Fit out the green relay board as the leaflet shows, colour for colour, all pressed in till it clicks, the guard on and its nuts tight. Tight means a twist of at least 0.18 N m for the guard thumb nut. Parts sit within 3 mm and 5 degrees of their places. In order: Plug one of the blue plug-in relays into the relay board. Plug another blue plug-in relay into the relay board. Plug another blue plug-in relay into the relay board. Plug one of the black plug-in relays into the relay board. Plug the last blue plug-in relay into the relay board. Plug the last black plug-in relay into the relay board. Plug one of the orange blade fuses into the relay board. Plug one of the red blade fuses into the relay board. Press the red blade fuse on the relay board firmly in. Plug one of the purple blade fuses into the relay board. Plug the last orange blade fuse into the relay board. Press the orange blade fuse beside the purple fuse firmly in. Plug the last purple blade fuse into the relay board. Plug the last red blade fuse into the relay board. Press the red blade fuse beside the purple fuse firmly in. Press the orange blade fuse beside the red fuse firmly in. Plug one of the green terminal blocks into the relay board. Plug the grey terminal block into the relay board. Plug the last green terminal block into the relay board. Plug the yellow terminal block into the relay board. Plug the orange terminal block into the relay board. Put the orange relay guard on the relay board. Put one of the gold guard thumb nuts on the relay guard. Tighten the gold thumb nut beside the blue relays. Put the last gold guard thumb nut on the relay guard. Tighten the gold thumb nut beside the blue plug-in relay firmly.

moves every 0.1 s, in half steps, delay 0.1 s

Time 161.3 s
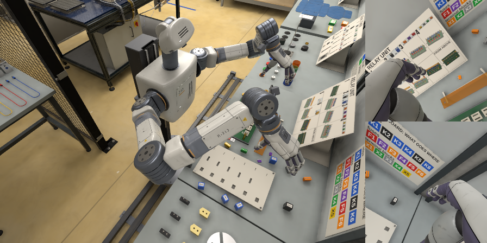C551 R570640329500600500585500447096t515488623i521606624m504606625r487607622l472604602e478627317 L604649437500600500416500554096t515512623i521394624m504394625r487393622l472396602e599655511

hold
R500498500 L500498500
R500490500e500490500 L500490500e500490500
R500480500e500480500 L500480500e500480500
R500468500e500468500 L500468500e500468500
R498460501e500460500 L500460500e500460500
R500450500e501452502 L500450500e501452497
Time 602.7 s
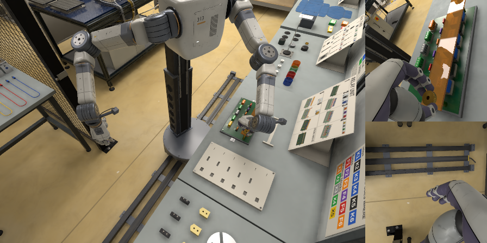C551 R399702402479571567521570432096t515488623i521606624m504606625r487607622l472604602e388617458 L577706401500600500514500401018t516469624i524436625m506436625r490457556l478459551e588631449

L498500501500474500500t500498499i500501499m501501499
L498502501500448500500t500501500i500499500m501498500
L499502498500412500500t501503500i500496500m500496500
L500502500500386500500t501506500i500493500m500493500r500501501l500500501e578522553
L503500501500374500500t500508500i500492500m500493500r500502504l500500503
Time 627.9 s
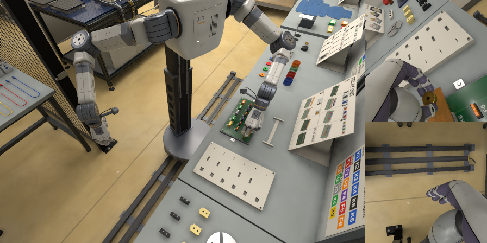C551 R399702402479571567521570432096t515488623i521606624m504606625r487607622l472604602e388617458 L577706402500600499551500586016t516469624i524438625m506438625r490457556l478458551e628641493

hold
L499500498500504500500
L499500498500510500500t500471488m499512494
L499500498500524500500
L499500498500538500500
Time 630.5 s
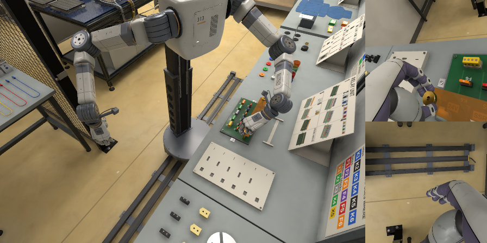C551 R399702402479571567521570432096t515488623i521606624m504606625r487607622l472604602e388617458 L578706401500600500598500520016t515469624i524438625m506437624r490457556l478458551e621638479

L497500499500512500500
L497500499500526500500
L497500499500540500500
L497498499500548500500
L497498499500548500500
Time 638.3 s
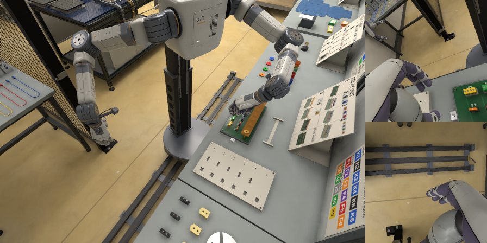C551 R399702402479571567522570432096t515488623i521606624m504606625r487607622l472604602e388617458 L565679409500600499597500475042t515482624i524425625m506425625r490460566l478461560e623626472

L500500500
hold
hold
hold
hold
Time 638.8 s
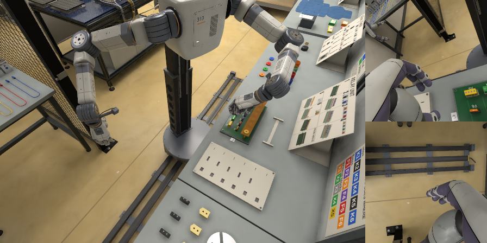C551 R399702402479571567521570432096t515488623i521606624m504606625r487607622l472604602e388617458 L565679409500600500597500475042t515482624i524425625m506425625r490460566l478461560e623626472

hold
hold
hold
hold
hold
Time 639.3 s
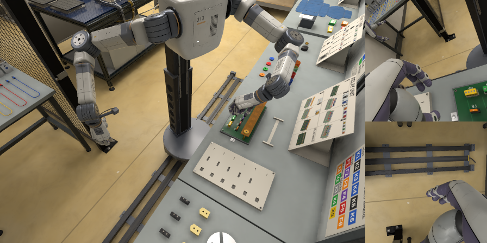C551 R399702402479571567521570432096t515488623i521606624m504606625r487607622l472604602e388617458 L565679409500600500597500475042t515482624i524425625m506425625r490460566l478461560e623626472

done
